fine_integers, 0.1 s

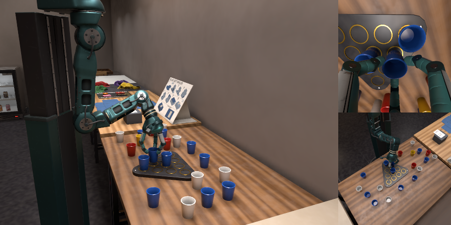R 305 100 869, 0 0 -100, -90 43 0, 43, tips 0 -30 152, 26 15 152, -26 15 152. Base. Camera 621 -944 1352, -22 94 -27, 97 23 1
30512,10029,86878,16806,-26540,10,4345,0,-3008,15201,2593,1497,15241,-2602,1503,15171,0,0,0

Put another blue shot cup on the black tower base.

30513,10030,86959,16685,-26611,-15,2868,0,-2323,15003,1602,902,14920,-1823,1014,14889,16,0,-2
